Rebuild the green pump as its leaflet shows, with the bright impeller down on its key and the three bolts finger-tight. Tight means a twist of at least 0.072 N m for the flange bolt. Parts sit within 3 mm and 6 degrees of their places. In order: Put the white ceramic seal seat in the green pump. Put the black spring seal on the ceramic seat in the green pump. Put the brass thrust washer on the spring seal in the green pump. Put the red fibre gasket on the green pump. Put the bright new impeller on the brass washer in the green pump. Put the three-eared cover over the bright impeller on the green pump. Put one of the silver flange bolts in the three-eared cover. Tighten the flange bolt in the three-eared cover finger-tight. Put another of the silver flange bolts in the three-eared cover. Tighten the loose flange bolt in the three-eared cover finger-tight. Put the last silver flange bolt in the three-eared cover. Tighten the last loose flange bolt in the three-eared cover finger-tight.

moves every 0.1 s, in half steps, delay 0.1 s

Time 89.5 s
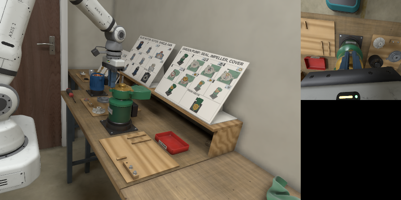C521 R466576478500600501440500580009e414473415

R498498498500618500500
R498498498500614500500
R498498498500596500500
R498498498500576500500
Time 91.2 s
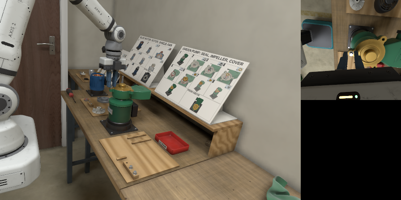C521 R466576478500600500575500566023e414473415

R500478500500494500500
R505464487500482500500
R513454469500466500505
R527464441500448502514
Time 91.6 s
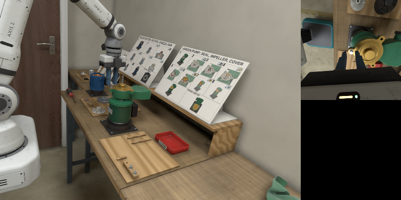C521 R466572477500600500571500570019e412472413

R538484414500434502506
R544512397500424502500
R546530393500416500500
R546542393500408500500
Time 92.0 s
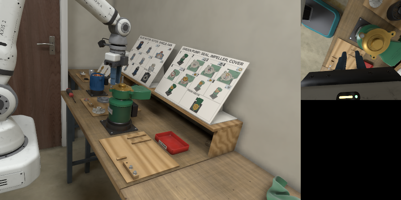C521 R473569462500600501536499593024e410471406

R546550395498402500500
R544556397498396500500
R543560399498394500500
R543564401500392500500
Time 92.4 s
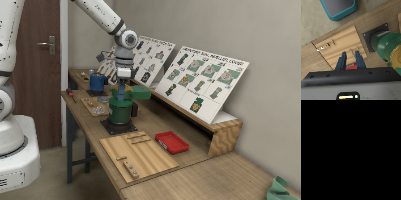C521 R482578441500600501470499596024e414471402

R543568403500392500500
R541572406500392500500
R539576408500396500500
R538582412500400500500
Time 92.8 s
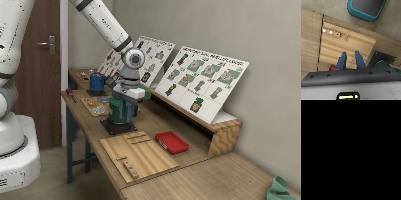C521 R492593420499600501409499542024e427474399

R536586416500406498500
R531584429498412498500
R523578446498422498500
R517564466500432500500
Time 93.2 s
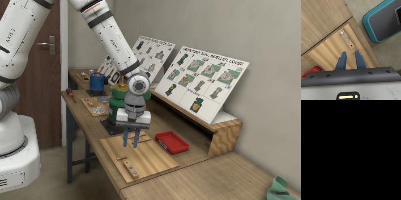C521 R498607405499600501401500487024e438479397

R508548481500442500500
R503528492500460498500
R500514498500480498500
hold
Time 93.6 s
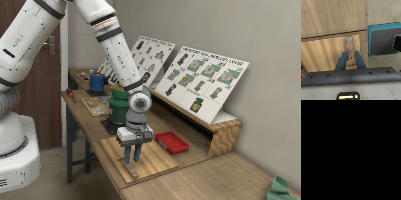C521 R500618400500600500414500449024e447483395

hold
hold
hold
R500504502
R502508502
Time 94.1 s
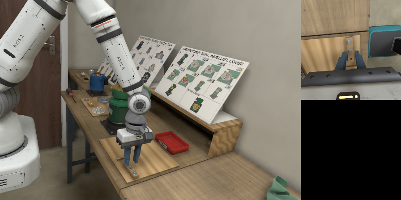C521 R500618400500600500415500447024e447484395

R502512502500498500500
R502512500
R500512500
R500510500
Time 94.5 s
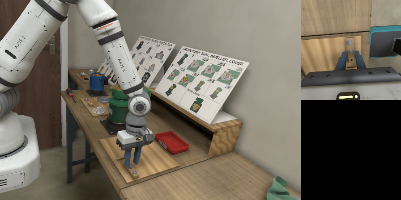C521 R501621401500600500416500446024e449485396

R500510500
R500510500500500500476
hold
R500504500500502500500
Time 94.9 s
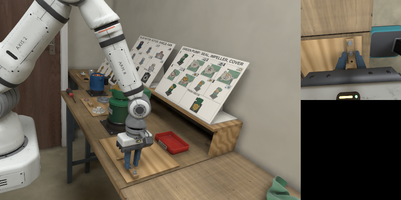C521 R501622401500600500416500446024e450486396

hold
hold
hold
hold
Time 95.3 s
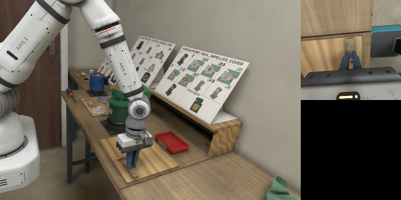C521 R501623401500600500415500447009e451486396

hold
R500482500
R498462502500498500500
R497434514500492500500
R495416531500482500500
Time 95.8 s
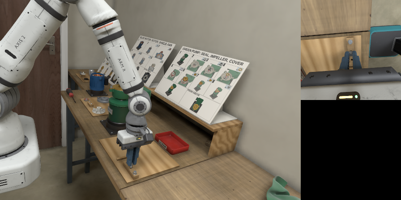C521 R500618401500600500416500446009e448484396

R493404557500472500500
R490402579500464500500
R487404594500456502500
R487408600500450502500
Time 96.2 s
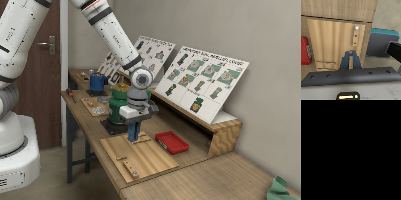C521 R499599413501600500429500430009e435477399

R488414604500444502500
R486418608500440500500
R487422612500438500500
R487424614502438502500
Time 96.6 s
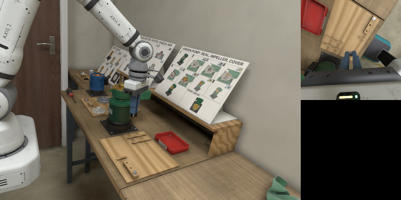C521 R495580437501600499466499406009e423473404

R487430616502438502500
R485436620502438502500
R484448624500442502500
R484462622500444502500
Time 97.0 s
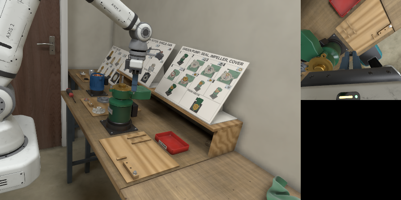C521 R492567461500600499508499400009e422474411

R486492608500450500500
R490518583502454500500
R495536551502462502500
R498536522502470502500
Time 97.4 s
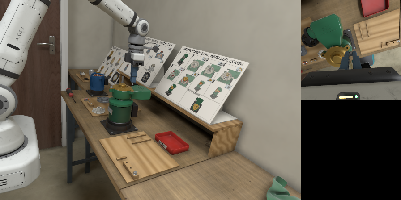C521 R490567478500600499537499407009e425477418

R498524504502482500500
hold
R500500500
hold
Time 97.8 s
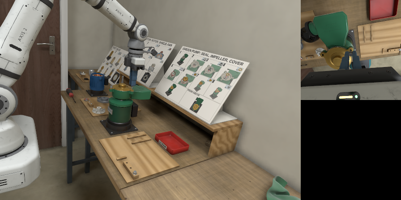C521 R490571479500600500547500411009e426478421

hold
R500502500
R500504500
R500508500
R500510500
R500512500
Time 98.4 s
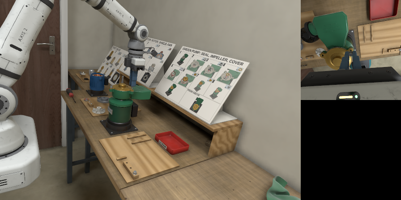C521 R490572479500600500546500411009e426478421

R500512500
R500512500
R500512500
R500510500
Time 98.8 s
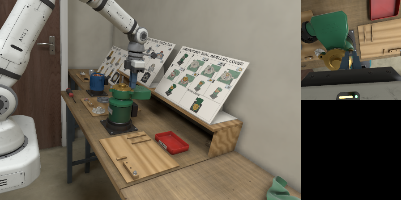C521 R490575479500600500546500411009e427479422

hold
hold
R500504502500516500500
R500504502500536500500
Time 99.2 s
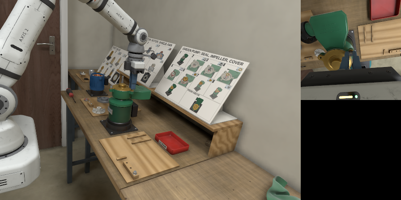C521 R490575479500600500546500411009e427479422

R500504500500570500500
R500504500500600500500
R500504500500618498500
R500504500500622498500
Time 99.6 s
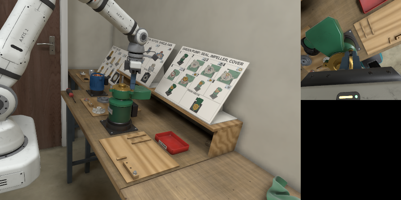C521 R490575479500600500505500400009e427479422

R500504500500622500500
R500504500500622500500
R500504500498622500500
R500504500498622500500
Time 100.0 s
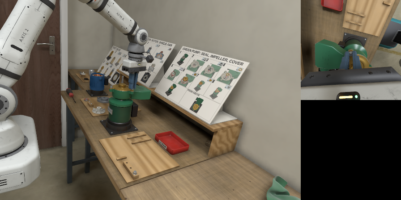C521 R490575479500600500429500429009e427479422

R500504500500622500500
R498504500500622498500
R498504500500622498500
R498504500500622500500
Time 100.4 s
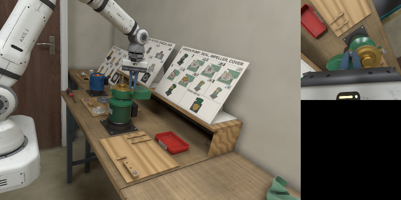C521 R490575479500600500401500515009e427479422

R498504500500624500500
R498504500500624500500
R498504500500622500500
R498504500500622500500
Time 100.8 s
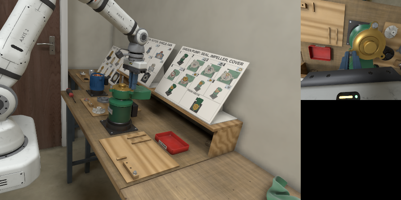C521 R490575479500600500437500578009e428479422

R498504500500622500500
R498504500500622498500
R498504500500622498500
R498504500500622500500
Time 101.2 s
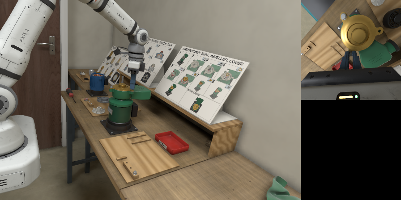C521 R490575479500600500515500599009e428479422

R498504500500622500500
R498504500500622500500
R500504500500622498500
R500504500500620498500
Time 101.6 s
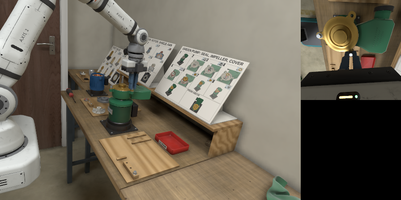C521 R490575479500600500584500555009e428479422

R500504500500600498500
R500504502500576500500
R500504502500550500500
R500504502500532500514
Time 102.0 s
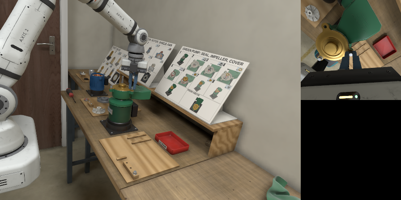C521 R490575479500600500599500489009e428479422

R500502502500508500507
R500500500500484500500
R500496498500450500500
R500496498502422500500
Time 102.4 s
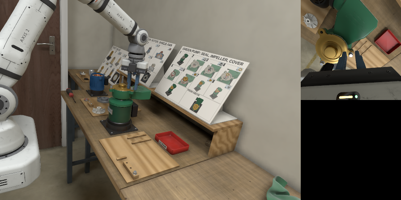C521 R490576479500600500599500484017e428479422

R500498500500398500500
R500498500500386500500
R498500502500380502500
R500500500500380502500
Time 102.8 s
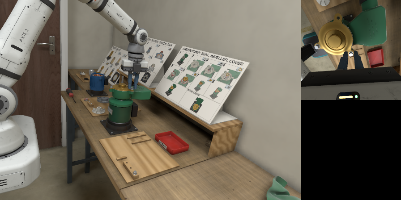C521 R490575479501600500585499553016e427479422

R500500500500380502500
R500498500500380502500
R500500500500378502500
R500500500500378500500
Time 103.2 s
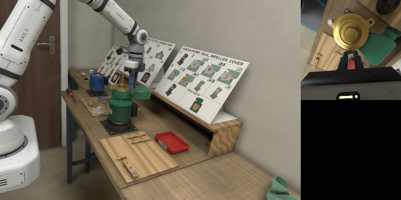C521 R490575479500600500528500596016e427479422

R500500498500380500500
R498498500500380502500
R500500500500380502500
R500500500500378502500
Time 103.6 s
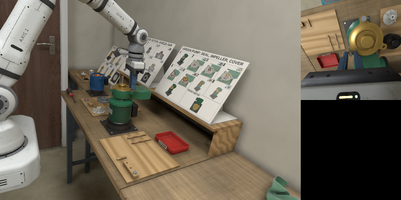C521 R490575479500600500448500585016e427479422

R500500498500378500500
R500500500500380500500
R500500500500380500500
R500500500500380502500
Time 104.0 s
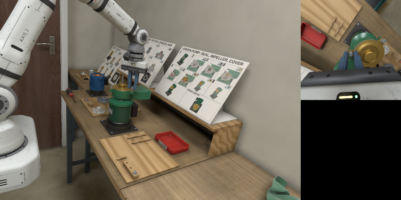C521 R490575479500600500400500508016e428479422

R500500500500378502500
R500500500500378500500
R500500500500380500500
R498498498500380500500
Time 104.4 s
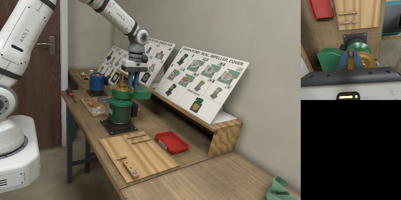C521 R490575479500600500421500439016e428479422

R500498500500380502500
R500500500500384502500
R500500500500406500500
R500500498500434500484
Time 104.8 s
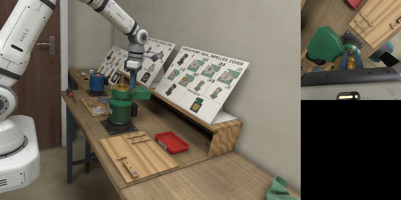C521 R490575479500600500491500400016e428479422

R500498500500462500500
R500500500500480500500
hold
hold
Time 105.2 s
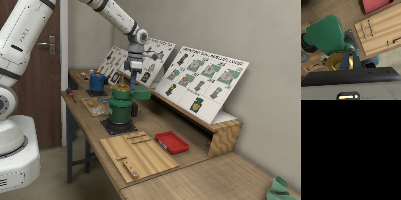C521 R490575479500600500525499403009e427479422

hold
hold
hold
R500500500500538500500
R500500500500578500500
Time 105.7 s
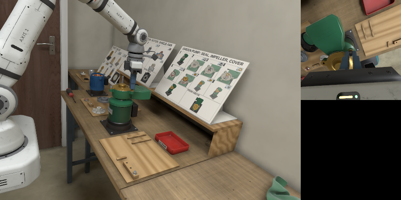C521 R490575479500600500518500402009e427479422

R500500500500606498500
R500500500500614498500
R500500500500616498500
R500500500500618500500
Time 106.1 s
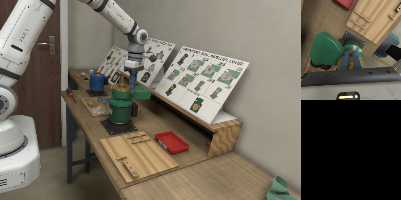C521 R490575479500600500445500417009e427479422

R500500500500618498500
R500500500500618498500
R500500500500618498500
R500500500500618500500
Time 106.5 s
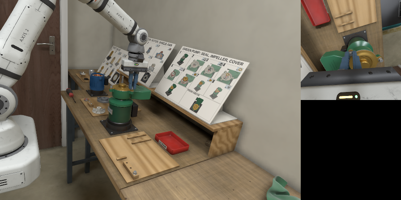C521 R490575479500600500404500473009e427479422

R500500500500618500500
R500500500500618498500
R500500500500618498500
R498500500500618498500
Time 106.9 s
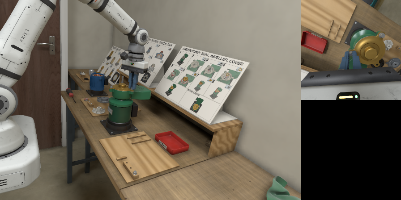C521 R490575479500600500420500561009e428479422

R498500500500618500500
R498500500500618500500
R498500500500618500500
R498500500500618498500
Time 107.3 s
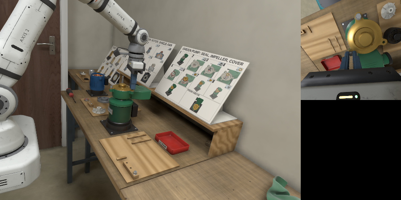C521 R490575479500600500490500599009e428479422

R498500500500618498500
R498500500500618498500
R498500500502618498500
R498500502502616498500
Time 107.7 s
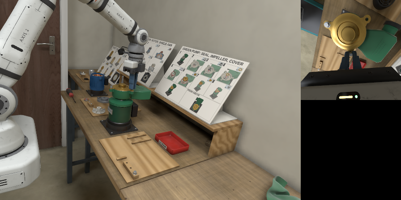C521 R490575479500600500558500582009e428479422

R498498502500616500500
R498498502500618500500
R500498502500618498500
R500498502502614498500
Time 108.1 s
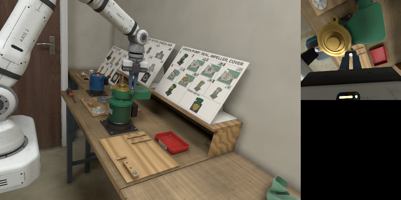C521 R490576479500600500599500514009e428479422

R500498502502596498500
R500498502500574498500
R500498502500548498500
R500498502500528500515
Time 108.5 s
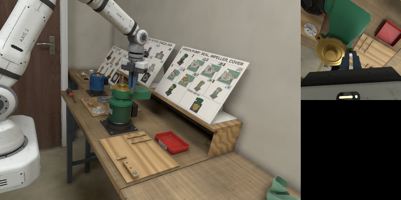C521 R490576479500600499588500452009e427479422

R500498502502504500507
R500498502502482500500
R500500500500448500500
R500500498500420500500
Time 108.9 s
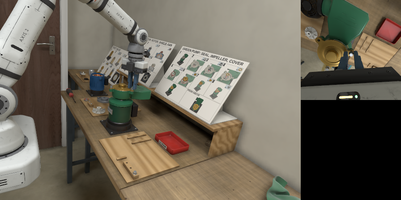C521 R490575479500600500592500461016e427479422

R500500500500398500500
R500500500500386502500
R500500500500380502500
R500500500500378502500
